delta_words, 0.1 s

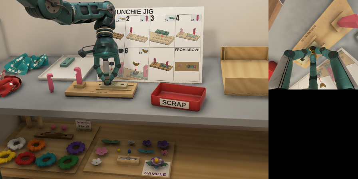R -128 484 1122, -3 100 2, -3 -3 100, 10, tips 0 -15 150, 13 7 153, -8 5 150. Camera 541, -3 43 90, 100 6 0

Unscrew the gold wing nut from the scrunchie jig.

R right 0 ccw 6 close 10t500503499i485491492m507496496
